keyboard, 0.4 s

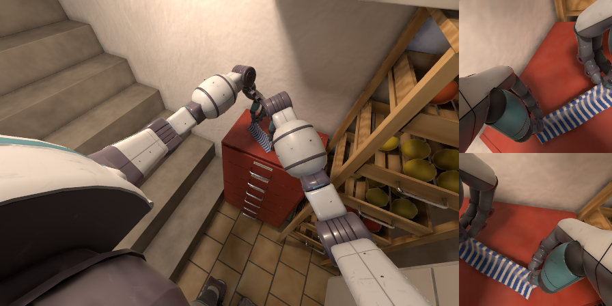R 210 612 578, -22 98 -2, 85 20 49, 0, tips 22 51 153, 30 68 152, 7 60 147. L 141 613 713, -14 97 -17, -89 -20 -40, 0, tips 23 -48 153, 30 -66 152, 7 -60 147. Camera 812, 0 78 62, 100 0 0

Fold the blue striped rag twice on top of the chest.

R> d15 f18 w8 k1 j1 L> d16 f19 w8 k1 j1
